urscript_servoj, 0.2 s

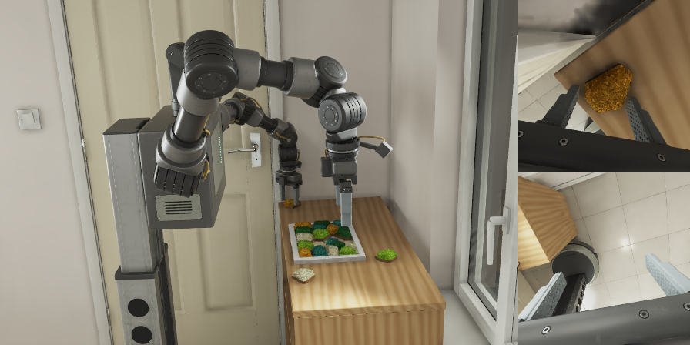R joints -19 143 17 105 -62 44 134, 449 -446 433, 0 0 -100, 0 -100 0, 110. L joints 82 81 -120 70 -54 11 -51, 329 723 29, 0 0 -100, 72 -69 0, 65. Torso joints 765. Base. Camera 344 -1633 895, -6 95 -30, 100 4 -5
servoj([-0.3232, 2.4972, 0.2939, 1.8379, -1.0873, 0.7681, 2.3381]) # right
rq_move(0) # right
servoj([1.4337, 1.4130, -2.0973, 1.2225, -0.9346, 0.1907, -0.8874]) # left
rq_move(103) # left
set_torso([0.765])
set_base([0.000, 0.000, 0.0000])

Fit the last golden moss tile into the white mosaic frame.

servoj([1.4325, 1.4130, -2.0962, 1.2224, -0.9339, 0.1904, -0.8872]) # left
rq_move(168) # left
